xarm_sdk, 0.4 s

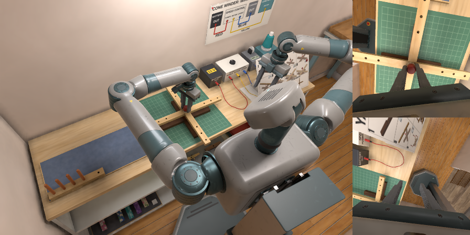R 407 -351 249, -3 14 -99, -97 -25 0, 60. L 556 -11 99, 0 0 -100, 93 37 0, 30. Base. Camera -155 410 1101, 54 -27 -80, -42 -90 3
right.set_servo_cartesian([406.9, -351.2, 249.1, -179.8, 8.2, -75.2])
right.set_gripper_position(402)
left.set_servo_cartesian([556.1, -10.7, 98.9, 179.9, -0.2, 112.0])
left.set_gripper_position(202)
base.move(0.0, 0.0, 0.0)

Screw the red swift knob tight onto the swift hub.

right.set_servo_cartesian([407.0, -351.1, 249.1, -179.8, 8.2, -75.2])
left.set_servo_cartesian([556.2, -11.2, 98.4, 180.0, -0.2, 112.1])
left.set_gripper_position(302)
base.move(-0.1, -0.1, 0.0)
